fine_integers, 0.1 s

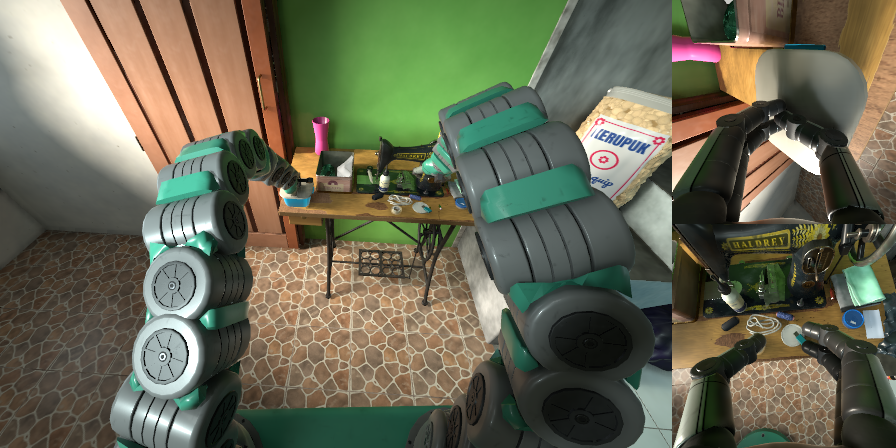R 788 -330 951, 64 -8 -77, -14 -99 0, 39, tips 0 -29 145, 12 28 147, -12 28 147. L 893 143 835, 69 -6 -72, -72 6 -69, 0, tips 0 -2 141, 12 -6 146, -12 -6 146. Camera 30 -1 1493, 70 -1 -71, -2 -100 0
78813,-32981,95083,29066,-2028,10559,3940,0,-2883,14529,1152,2765,14687,-1151,2769,14660,89274,14269,83523,-17073,18630,-7427,0,0,-195,14129,1151,-573,14614,-1152,-551,14602

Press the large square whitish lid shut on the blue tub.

78844,-32984,95059,29068,-2028,10555,3967,0,-2814,14524,1152,2694,14679,-1151,2705,14651,89367,14246,82419,-17120,18666,-7361,0,0,110,14316,1151,-93,14466,-1152,-42,14468
